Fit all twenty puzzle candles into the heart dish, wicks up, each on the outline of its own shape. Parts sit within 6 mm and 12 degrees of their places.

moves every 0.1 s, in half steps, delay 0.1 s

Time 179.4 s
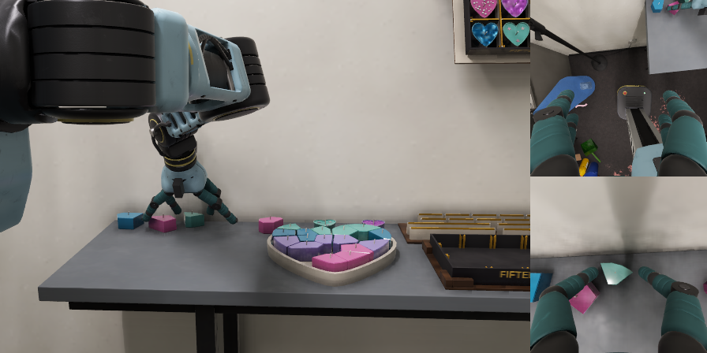C512 R459581526505589545599501488051t519466631i519533631m481586619r481412618e485510434 L368497452503598519598500481112t519566631i519434631m481434631r481566631e297477431

hold
Rm500502499r500499499
hold
hold
Rt500509500i500492500
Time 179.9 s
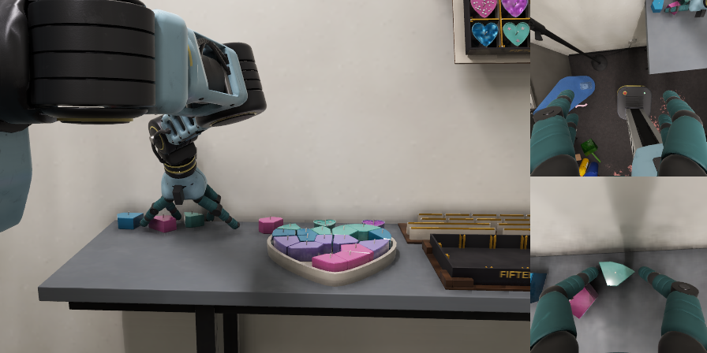C512 R459585526505589545599501488051t519466631i519533631m481591615r481408615e484512434 L368497452504598519598500481112t519566631i519434631m481434631r481566631e297477431

hold
Rt500507500
hold
Rt500502500i500495500
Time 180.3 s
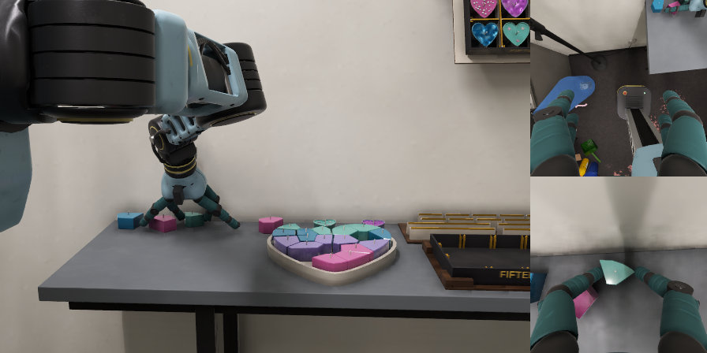C512 R459585526505589545599501488038t519473631i519528631m481592615r481408615e484512434 L368497452504598519598500481112t519566631i519434631m481434631r481566631e297477431

Rt500503501i500493500
Rt500504500i500492499
Rt500505500i500491499
Rt500506499i500491498
Rt500507498i500490497
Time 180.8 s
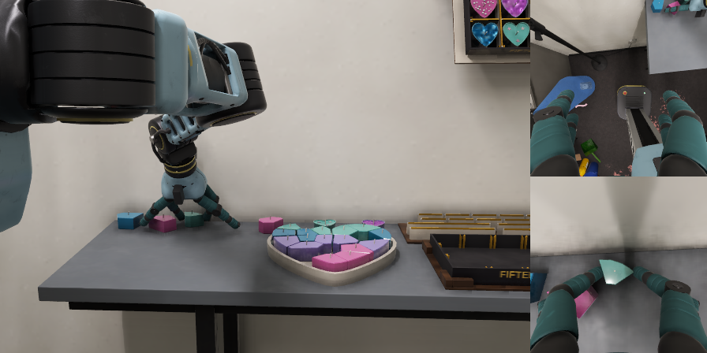C512 R459584526505589545599501488036t519474632i519526632m481592615r481408615e484512434 L368497452504598519598500481112t519566631i519434631m481434631r481566631e297477431

hold
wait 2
R508500483
R519500470e535482488
R533500451e559478478
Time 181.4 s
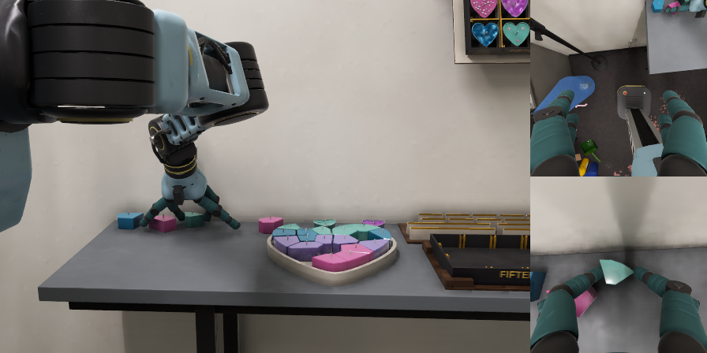C512 R459585525505589545599501488035t519474631i519526631m481592615r481408615e485511434 L367497452504598519598500481112t519566631i519434631m481434631r481566631e297477431

R541500441e568476470
R538498444
R528498457
R515498474
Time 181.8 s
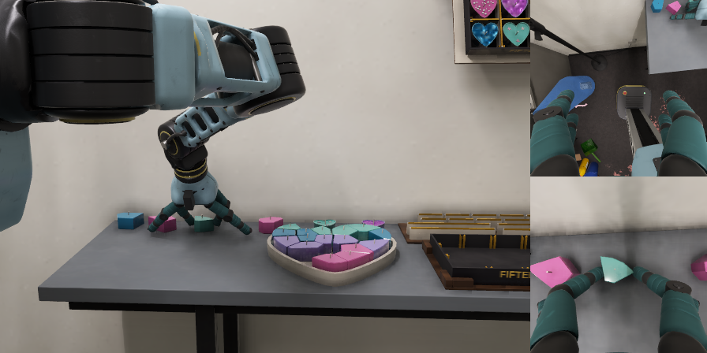C512 R465585516505589546599501488035t519475631i519526631m481592615r481408615e495507429 L368497452504598519598500480112t519566631i519434631m481434631r481566631e297477431

R506498487
hold
hold
hold
Rt500489500i500511500
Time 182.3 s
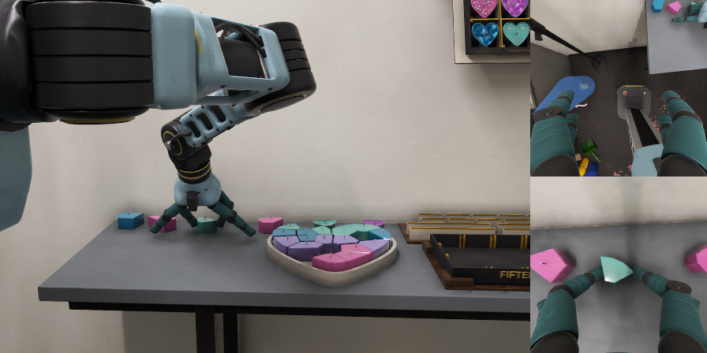C512 R466585514505589545599501488035t519475631i519526631m481592615r481408615e499506428 L368497452504598519598500481112t519566631i519434631m481434631r481566631e297476431

Rt500482499i500513500
Rt500479498i500514500
Rt500495500i500506500
Rt500506501i500499500
